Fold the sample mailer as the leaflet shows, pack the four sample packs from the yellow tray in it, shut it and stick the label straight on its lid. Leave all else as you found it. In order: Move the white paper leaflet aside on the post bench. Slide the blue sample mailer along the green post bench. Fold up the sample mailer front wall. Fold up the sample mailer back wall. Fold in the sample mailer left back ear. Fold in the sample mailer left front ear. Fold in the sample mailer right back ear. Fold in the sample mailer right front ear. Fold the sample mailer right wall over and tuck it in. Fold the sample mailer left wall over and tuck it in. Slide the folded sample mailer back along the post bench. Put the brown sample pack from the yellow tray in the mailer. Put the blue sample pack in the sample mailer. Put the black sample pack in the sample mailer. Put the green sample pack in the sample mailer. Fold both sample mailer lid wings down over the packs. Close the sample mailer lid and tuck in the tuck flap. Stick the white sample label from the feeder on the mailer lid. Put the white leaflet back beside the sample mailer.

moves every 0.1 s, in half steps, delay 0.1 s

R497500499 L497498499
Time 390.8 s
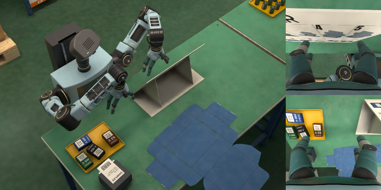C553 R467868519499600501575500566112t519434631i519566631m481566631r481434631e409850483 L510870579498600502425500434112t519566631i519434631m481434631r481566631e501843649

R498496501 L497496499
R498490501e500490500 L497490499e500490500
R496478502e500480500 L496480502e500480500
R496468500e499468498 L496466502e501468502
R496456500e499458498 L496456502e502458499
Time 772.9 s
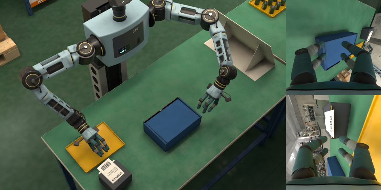C553 R442906471568531433477595521027t519478631i519522631m481522631r481478631e367824519 L572889524452579462441439447039t518528631i519472631m481472632r481528631e579823617

R468512459483498483500
R480510470
R491504484495500494500
hold
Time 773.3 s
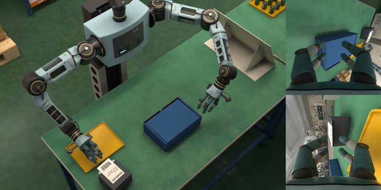C553 R436908464571519432486598512027t519478631i519522631m481522631r481478631e372827514 L572889524452579462441439447039t518528631i519472631m481472632r481528631e579823617

hold
hold
hold
hold
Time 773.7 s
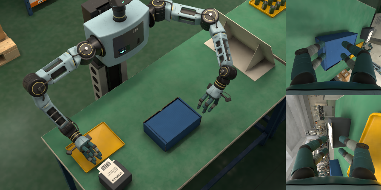C553 R436908464571518432486598512027t519478631i519522631m481522631r481478631e372827513 L572889524452579462441439447039t518528631i519472631m481472632r481528631e579823617

hold
R501498504
hold
R503498503
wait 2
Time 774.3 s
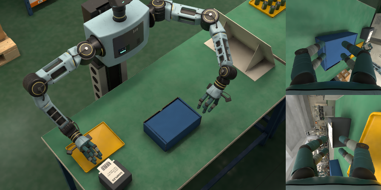C553 R437908464571518432486598512027t519478631i519522631m481522631r481478631e372827513 L572889524452579462441439447039t518528631i519472631m481472632r481528631e579823617

R501498502
R504498499
R507500496
R510500494
R510500494
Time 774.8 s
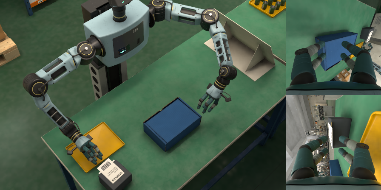C553 R438908463571518432486598512027t519478631i519522631m481522631r481478631e373827513 L572889524452579462441439447039t518528631i519472631m481472632r481528631e579823617

R512500492
R510500494
R512500492
R510498494
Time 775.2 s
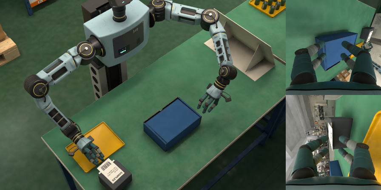C553 R440909462571518432486598512027t519478631i519522631m481522631r481478631e374828511 L572889524452579462441439447039t518528631i519472631m481472632r481528631e579823617

R511498491
R509498492
R512500492
R512500492
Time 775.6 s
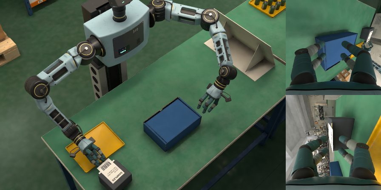C553 R441909460571518432486598512027t519478631i519522631m481522631r481478631e375828511 L572889524452579462441439447039t518528631i519472631m481472632r481528631e579823617

R512500492
R509500492
R509498492
R509498492
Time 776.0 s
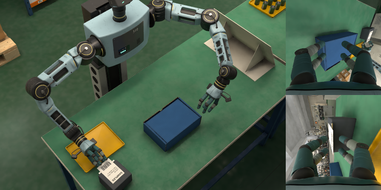C553 R443909458571518432486598512027t519478631i519522631m481522631r481478631e376829509 L572889524452579462441439447039t518528631i519472631m481472632r481528631e579823617

R509498492
R509498495
R506498498
hold
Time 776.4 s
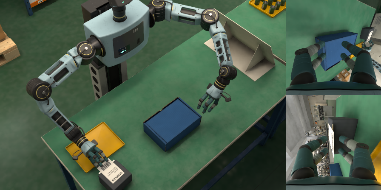C553 R445909457571518432486598512027t519478631i519522631m481522631r481478631e377829509 L572889524452579462441439447039t518528631i519472631m481472632r481528631e579823617

hold
hold
Rt500505500i500494500m500496500r500506500
hold
Rt500505500m500496500
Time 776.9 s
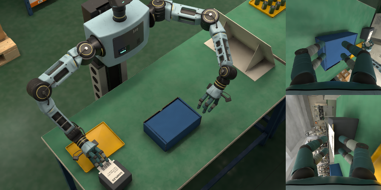C553 R445909457571518432486598512020t519481631i519518631m481519631r481481631e377829509 L572889524452579462441439447039t518528631i519472631m481472632r481528631e579823617

Rt500505500i500494500m500496500r500506500
Rt500505500i500494500m500496500r500506500
Rt500505500m500496500r500506500
Rt500505500i500494500m500496500r500506500
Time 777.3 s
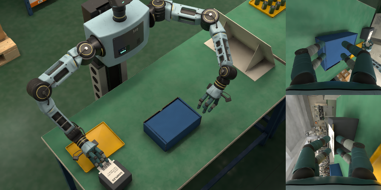C553 R445909457571518432486598512009t519487631i519512631m481515631r481488631e377829509 L572889524452579462441439447039t518528631i519472631m481472632r481528631e579823617

Rt500505500i500494500m500496500r500506500
Rt500505500i500494500m500496500r500506500
Rt500505500i500495500m500496500r500505500
Rt500504500i500499500m500496501r500501500
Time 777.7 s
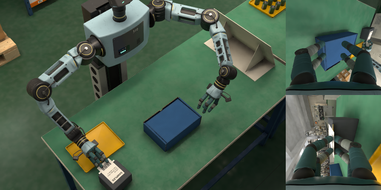C553 R445909457571518432486598512000t519492631i519507632m481511631r481493632e377829509 L572889524452579462441439447039t518528631i519472631m481472632r481528631e579823617

Rt500500499m500496500
Rt500500499m500495500r500500499
Rt500506497i500490496m500493497r500510496
Rt500517492i500476486m500480488r500524486
Rt500525485i500465475m500469477r500536475
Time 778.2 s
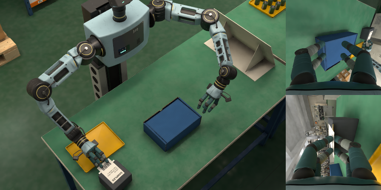C553 R445909456571518432486598512000t519493631i519506632m481506631r481493631e377829509 L572889524452579462441439447039t518528631i519472631m481472632r481528631e579823617

Rt500526483i500463470m500466473r500538470
Rt500525484r500536472
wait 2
R498498504
R498496504501500502500
R498492504503500503500
R498490504504500505500
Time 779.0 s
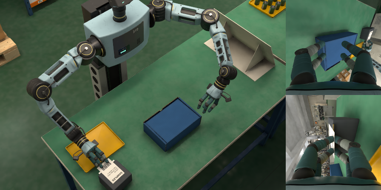C553 R445908457571519432486598513000t519496630i519505631m481506630r481495631e376829509 L572889524452579462441439447039t518528631i519472631m481472632r481528631e579823617

R498488504
R497486503504500505500
R500486503
R498488501503500503500
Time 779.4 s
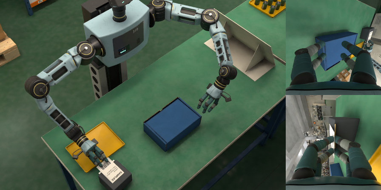C553 R445907457570522432483597515000t519496630i519505631m481506630r481496631e374827512 L572889524452579462441439447039t518528631i519472631m481472632r481528631e579823617

R500488503503500503500
R500488503503500503500
R500490503503500503500
hold
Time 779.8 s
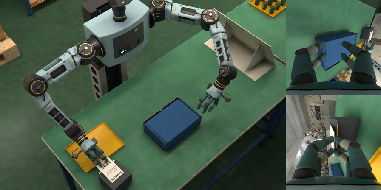C553 R445905457570525432482597516000t519496630i519506631m481506630r481496631e372826513 L572889524452579462441439447039t518528631i519472631m481472632r481528631e579823617

hold
hold
Rt500523485i500462470m500466473
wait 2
R500496503
R500492503
R500486503
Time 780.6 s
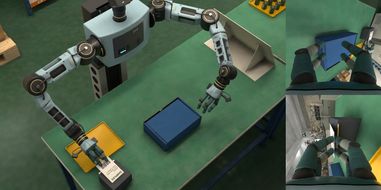C553 R445905457570525433481597517000t519496630i519505631m481506630r481496631e371826514 L572889524452579462441439447039t518528631i519472631m481472632r481528631e579823617

R498484504
R498484504
R498484504
R500484503
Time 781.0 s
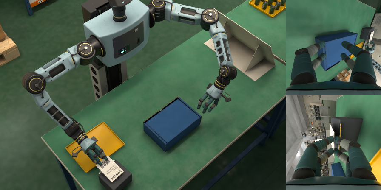C553 R444902457569525433481597517000t519496630i519505631m481506630r481496631e370824516 L572889524452579462441439447039t518528631i519472631m481472632r481528631e579823617

R501484504
R501484504
R504484505
R505484506
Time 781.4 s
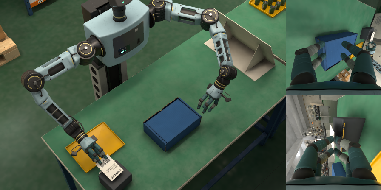C553 R445900457569525433481597517000t519496630i519505631m481506630r481496631e369823517 L572889524452579462441439447039t518528631i519472631m481472632r481528631e579823617

R505486506
R506486508
R508486506
R508486506
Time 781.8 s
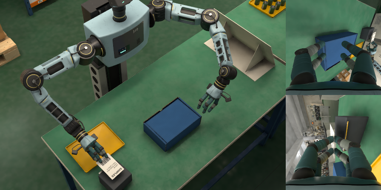C553 R446898458569525433481597517000t519496630i519505631m481506630r481496631e368823519 L572889524452579462441439447039t518528631i519472631m481472632r481528631e579823617

R508488506501502502500
R509488508
R511488507t500523486i500462469m500466472
R511488507
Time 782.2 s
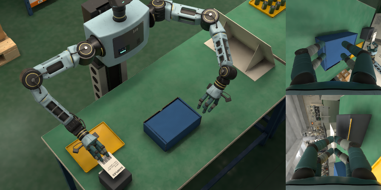C553 R447896459569526432481597518000t519496630i519505631m481506630r481496631e367822520 L572889524452579462441439447039t518528631i519472631m481472632r481528631e579823617

R509488508
R509490508
R509490508
R508492506501500502500
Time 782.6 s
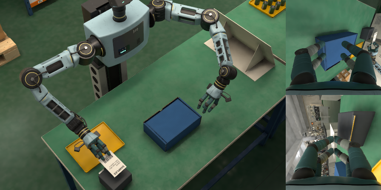C553 R449894460569526432481597518000t519496630i519505631m481506630r481496631e367822520 L572889524452579462441439447039t518528631i519472631m481472632r481528631e579823617

hold
hold
hold
R525496520501502502500
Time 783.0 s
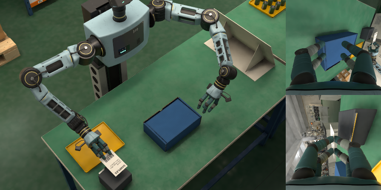C553 R450894460568527432480596518000t519496630i519505631m481506630r481496631e367822520 L572889524452579462441439447039t518528631i519472631m481472632r481528631e579823617

R552496537
R575494551504504505500
R581494555
R582494556504502505500
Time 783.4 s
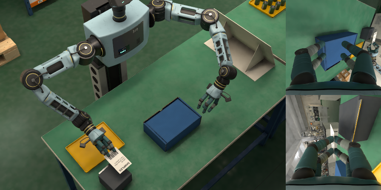C553 R458893466567529431479596520000t519496630i519505631m481506630r481496631e370824516 L572889524452579462441439447039t518528631i519472631m481472632r481528631e579823617

R579496559504502505500
R576496561504502505500
R574498563504502505500
R574500563505502503500t500522487i500462468r500535473
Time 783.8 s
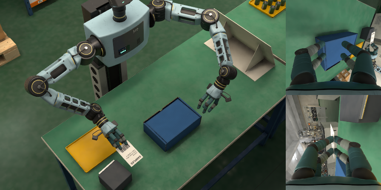C553 R472892475565532431477595522000t519496630i519505631m481506630r481496631e377828508 L572889524452579462441439447039t518528631i519472631m481472632r481528631e579823617

R574502563505502503500
R572502562
R572502562504502505500
R571502565
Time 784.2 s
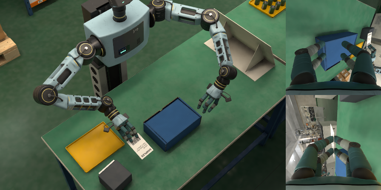C553 R484893486564535431475594525000t519496630i519505631m481505630r481496631e389835500 L572889524452579462441439447039t518528631i519472631m481472632r481528631e579823617

R571500568504502505500e597540462
R570498569
R570496569505500503500
R568496571504500505500
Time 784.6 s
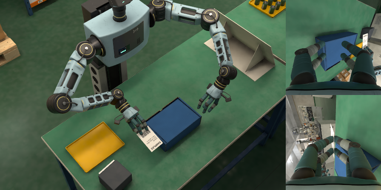C553 R496893497562538431474593527000t519496630i519505631m481505630r481496631e406842495 L572889524452579462441439447039t518528631i519472631m481472632r481528631e579823617

R567496572504502505500e607540493
R564498572504502505500
R561498569505502503500
R557502567
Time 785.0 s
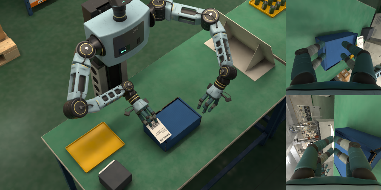C553 R508893508560541432471591530000t519496630i519505631m481505630r481496631e423849495 L572889524452579462441439447039t518528631i519472631m481472632r481528631e579823617

R552504564505500503500
R548504562505500503500
R544504557505500503500
R539506551
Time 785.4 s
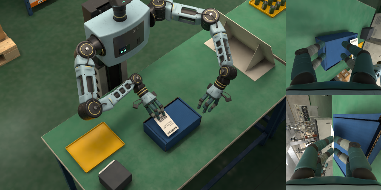C553 R517894519559545432470590533000t519496630i519505631m481505630r481496631e437855499 L572889524452579462441439447039t518528631i519472631m481472632r481528631e579823617

R534506542501500502500
R529506533
R524506525
R516504515
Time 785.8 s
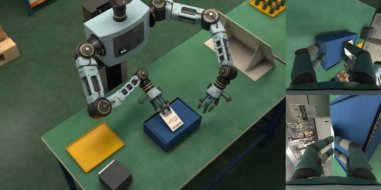C553 R523895526558546433469589533000t519496630i519505631m481505630r481496631e444858503 L572889524452579462441439447039t518528631i519472631m481472632r481528631e579823617

R506502508
hold
hold
hold
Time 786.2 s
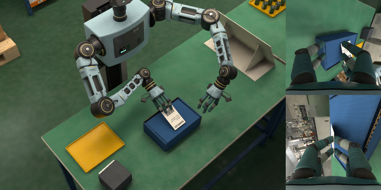C553 R525895528558546433469589533000t519496630i519505631m481505630r481496631e445859504 L572889524452579462441439447039t518528631i519472631m481472632r481528631e579823617

hold
R496498498
R496500498t500522488m500465471
hold
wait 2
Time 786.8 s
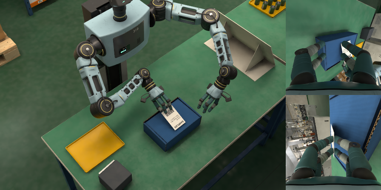C553 R524896527558546433469589533000t519496630i519505631m481505630r481496631e445859504 L572889524452579462441439447039t518528631i519472631m481472632r481528631e579823617

R498500501 L482496492504498489500t500495500i500505500m500505500r500495500
R500502503 L465494480509498477500t500493498i500510498m500511497r500490498
L451494471511498467500t500496500i500504500m500504500r500496500
R500502503 L446494467513498466500t500492498i500512497m500513496r500489497
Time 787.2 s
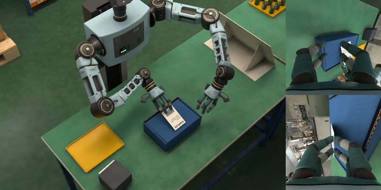C553 R525896528558546433469589533000t519496630i519505631m481505630r481496631e445859504 L568889521461585465436447444028t518522630i519478630m481479630r481522630e579818615

R498502501500502500500 L446494467514496464500t500501501i500499501m500498501r500501501
R500504503 L447494469514496464500i500498501r500502501
R498504504 L449494468513496463500
R498506504 L447496469511496464500
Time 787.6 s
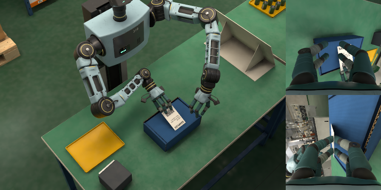C553 R525897528558546432469589534000t519496630i519505631m481505630r481496631e446860505 L560888516480594471428466439028t518523631i519478631m481478631r481522631e573810605

R497506503 L447502469511496464500
R498506501 L447508469511496467500
L446518470511498470500
L447524472509498471500
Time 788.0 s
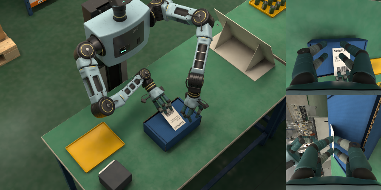C553 R525898528558546432469589534000t519496630i519505631m481505630r481496631e446860505 L552890510499597478425485436030t518523631i519477631m481477631r481523631e564804592

L450532475511498472500
Ri500461467 L453532479508498475500e441520443
Re503494495 L464530486506498482500
L475526492
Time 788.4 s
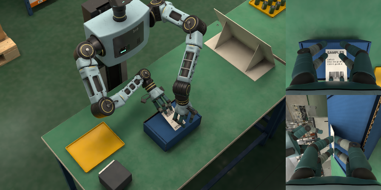C553 R525898528558546432469589534000t519496631i519505631m481505630r481496631e446860505 L544896506514598483424500435030t518523631i519477631m481477631r481523631e554806582

L487522498
L490522501
L494514502
hold
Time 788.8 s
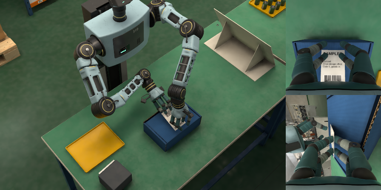C553 R525898528558546432469589534000t519496631i519505631m481505630r481496631e447859505 L543899506515597484424501435030t518523631i519477631m481477631r481523631e552808580

hold
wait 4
R500500503 L501498504
hold
hold
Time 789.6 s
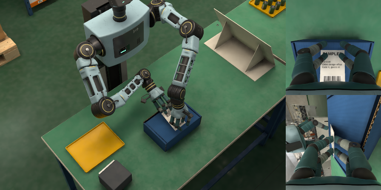C553 R525898528558546432469589534000t519496631i519505631m481505630r481496631e447859505 L543899506515597483424501435030t518523631i519477631m481477631r481523631e552808580

hold
hold
L500502503
L500506503
L501510504e506516500
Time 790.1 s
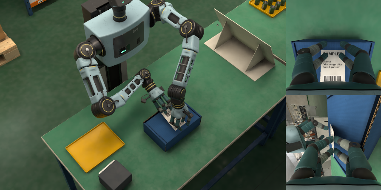C553 R525898528558546432469589534000t519496631i519505631m481505630r481496631e447859505 L543900506515597483424501435030t518523631i519477631m481477631r481523631e552808580

L501510504
hold
hold
hold
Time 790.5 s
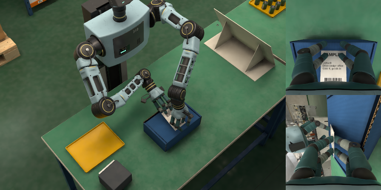C553 R525898528558546432469589534000t519496630i519505631m481505630r481496631e447860505 L543901506515597483424501435030t518523631i519477631m481477631r481523631e553810581

hold
L500500503
hold
L500502503
hold
hold
Lm500499500
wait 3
L500500503
Lm500499500
hold
hold
Rt500511494i500477486m500480488r500519489
Rt500499500i500499500m500501500r500501500
Rt500498500i500502500m500502500r500498500
Rt500496500i500504500m500504500r500496500
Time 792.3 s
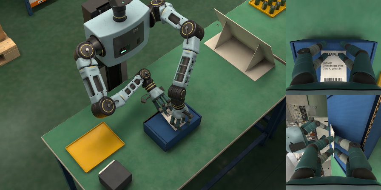C553 R525898528558546432469589534000t519494631i519508632m481508631r481494631e447860505 L543901506515597483424501435030t518523631i519477631m481477631r481523631e553810581

Rt500493500i500506499m500506500r500493500
Rt500493500i500506499m500507500r500492500
Rt500496500i500504499m500505500r500495500
Ri500501500m500501501r500498500 L498500501
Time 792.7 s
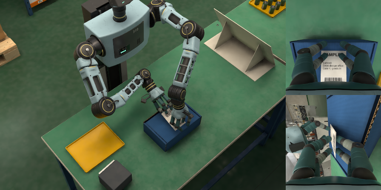C553 R525898528558546432469589534009t519488631i519513631m481513631r481488631e447860505 L543901506515597483424501435030t518523631i519477631m481477631r481523631e553810581

Rm500499500 L498500501
hold
Rm500499500
R497498505 L500502503m500501500
R494498508
R492498512
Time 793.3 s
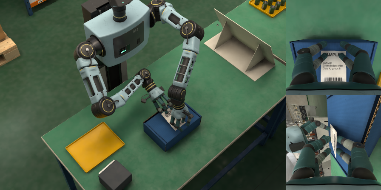C553 R525898528558546432469589534010t519487631i519513631m481513631r481487631e447860505 L543901506515597483424501435030t518523631i519477631m481477631r481523631e553810581

R492500512 L498500501
R490500513
R489500515
R486498517 L500500503
